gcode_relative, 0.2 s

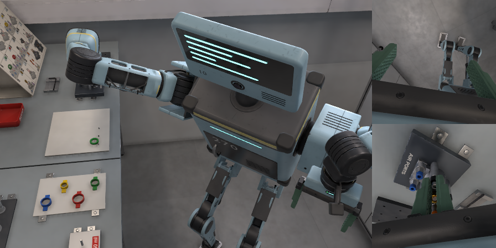R 43 -744 87, -7 -20 -98, 99 -13 -4, 9. L 318 292 244, 0 0 -100, 0 -100 0, 110. Base. Camera 909 260 951, -65 -38 -66, -53 85 3

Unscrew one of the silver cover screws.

T1 G91 G1 X-1.5 Y0.0 Z0.5 A1.6 B2.9 C14.9 S23.8
